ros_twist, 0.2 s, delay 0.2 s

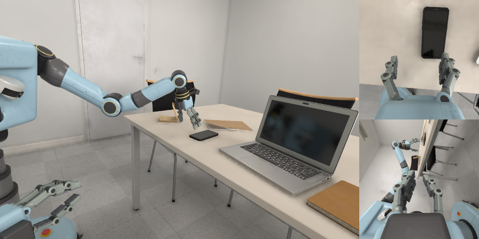R 500 -199 69, 29 96 -3, 19 -9 -98, 20. L 698 381 64, 23 26 -94, 76 -65 1, 94. Camera 757 -522 341, -11 96 -27, 99 13 5

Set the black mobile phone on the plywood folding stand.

right_twist: {linear: {x: 0.000, y: 0.000, z: 0.000}, angular: {x: 0.00, y: 0.00, z: 0.00}}
right_gripper: {position: 0.020}
left_twist: {linear: {x: 0.030, y: 0.006, z: -0.015}, angular: {x: 0.00, y: 0.00, z: 0.00}}
left_gripper: {position: 0.094}
